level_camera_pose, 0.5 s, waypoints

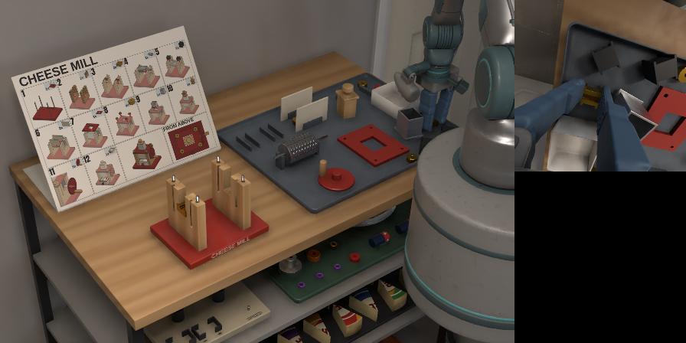R 426 1139 1761, 0 100 0, -81 0 -59, 26. Base. Camera 1165, 0 59 81, 100 -1 0
R606785690500600500419500441026 B500500500

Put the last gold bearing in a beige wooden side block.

R601766686500600500419500441000
